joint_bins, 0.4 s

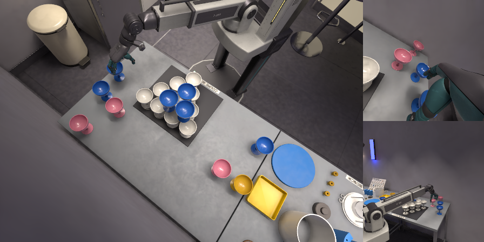R joints 3 100 143 4 -63 -6, 773 -10 174, 0 1 -100, 100 5 0, 93, tips 15 -10 122, 24 104 119, 6 105 123, -9 32 78, -18 32 70. Torso joints 630. Base. Camera 859 621 981, -22 -27 -94, -85 52 5

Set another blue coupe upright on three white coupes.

148 115 149 142 139 105 255 128 128 128 128 128 128 128 128 128 128 128 128 128 128 128 128 128 128 128
